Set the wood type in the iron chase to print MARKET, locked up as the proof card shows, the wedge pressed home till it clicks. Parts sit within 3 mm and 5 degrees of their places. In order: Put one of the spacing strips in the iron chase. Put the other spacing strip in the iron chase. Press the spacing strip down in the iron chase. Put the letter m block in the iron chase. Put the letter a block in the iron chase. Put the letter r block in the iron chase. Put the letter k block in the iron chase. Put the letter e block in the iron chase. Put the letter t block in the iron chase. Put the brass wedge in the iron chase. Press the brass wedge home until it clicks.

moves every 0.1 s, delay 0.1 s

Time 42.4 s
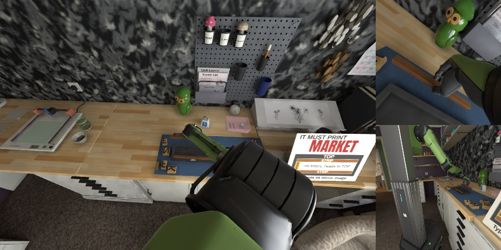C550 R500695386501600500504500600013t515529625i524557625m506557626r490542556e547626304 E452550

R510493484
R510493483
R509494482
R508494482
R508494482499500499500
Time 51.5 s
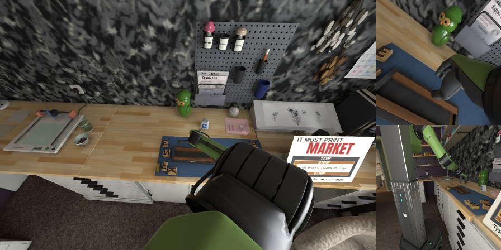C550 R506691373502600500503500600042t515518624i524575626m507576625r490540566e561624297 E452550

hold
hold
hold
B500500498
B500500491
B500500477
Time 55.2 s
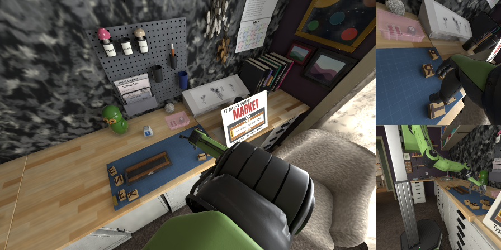C550 R516695373498600493542507590062t515508624i524585626m507585625r490540566e559624299 E452550

R512503499499514500500
R514503499500515500500
R514503499500515499500
R513502499500514499500
R512500498500514499500
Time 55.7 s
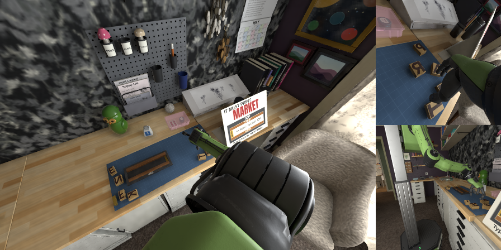C550 R524697373496600493565508576062t515508624i524585626m507585625r490540566e557624300 E452550

R511499498500514499500
R512500498501515499500
R513501497501515498500
R513501497501514498500
R512501497501514498500
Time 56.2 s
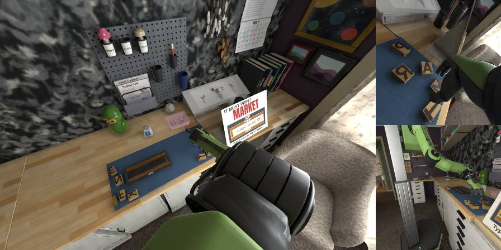C550 R531697373497600495583505556062t515508624i524585626m507585625r490540566e556624301 E452550

R512501497501514498500
R511501496501514498500
R510500497502512498500
R508499498501508498500
R504498499501504499500
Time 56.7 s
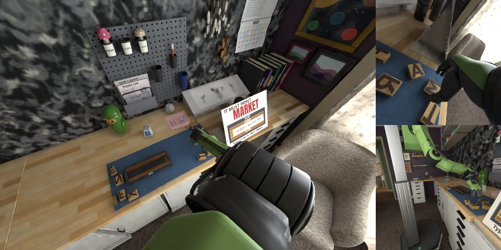C550 R537697371500600498593501536062t515508624i524585626m507585625r490540566e555624302 E452550

R501499500
hold
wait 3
R500501499
hold
R500502500
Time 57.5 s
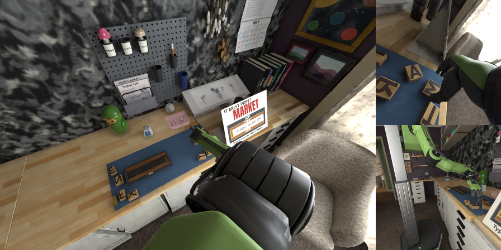C550 R537697371500600499594501535062t515508624i524585626m507585625r490540566e555624302 E452550

R500502500e500503501
R500502500e500504500
R500503500e500504500
R500503500e499504500
R499504500e499504500
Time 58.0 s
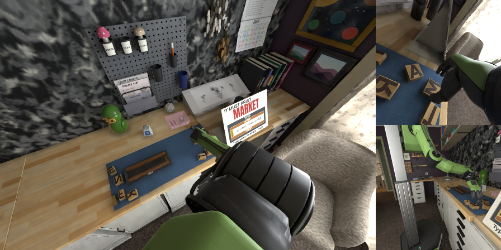C550 R537697371500600499594500535062t515508624i524585626m507585625r490540566e555624302 E452550

R499504500e499504500
R500504500e500504500
R500504499e500505500
R500504499e500505500
R500505500e500505500
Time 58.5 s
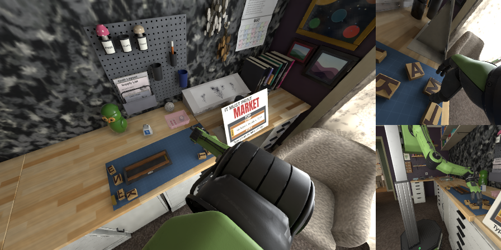C550 R537697371500600499594500535062t515508624i524585626m507585625r490540566e555624302 E452550

R500505500e499505501
R500505500e499506501
R500505500e500506500
R500505500e500506500
R500505500e499505500
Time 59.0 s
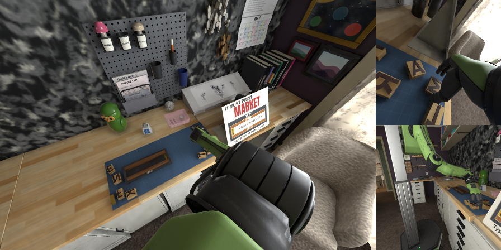C550 R537697371500600499594500535062t515508624i524585626m507585625r490540566e555624302 E452550

R500505500e499505500
R500505500e499505500
R500505500e500505500
R500504500e500505500
R500504499e500505500
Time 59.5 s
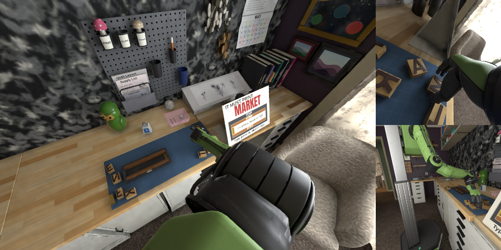C550 R537697371500600499594500535062t515508624i524585626m507585625r490540566e555624302 E452550

R500504499e500504500
R500503500e499504500
R499503500e499503501
R499503500e499503501
Re500503500
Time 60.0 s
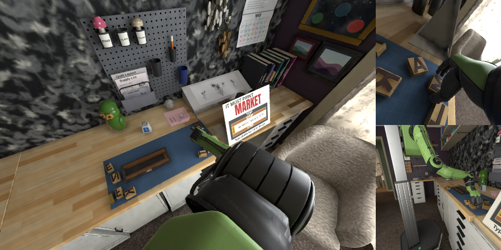C550 R537697371500600499594501535062t515508624i524585626m507585625r490540566e555624302 E452550

R500501500
R501501500
hold
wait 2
Rt500507500i500496500m500495500
hold
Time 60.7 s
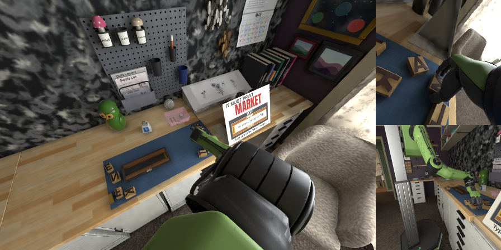C550 R537697371500600499594500535060t515510624i524584626m507584625r490540566e555624302 E452550

Ri500496500m500495500
Rt500504500i500495500m500495500
Rt500504500i500495500m500495500
Ri500495500m500495500
Rt501502500i500499500m500499500
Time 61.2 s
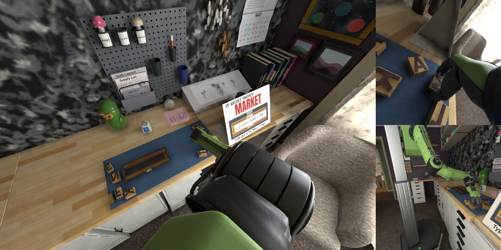C550 R537697371500600499594500535047t515515624i524577626m507577626r490540566e555624302 E452550

Rt501508499i499497499m500497499r500500499
Rt501514498i499495499m499495498r500500497
Rt501515498i499493499m499493498
Rt501515498i499492499m500492498r500500497
Rr500500497
hold
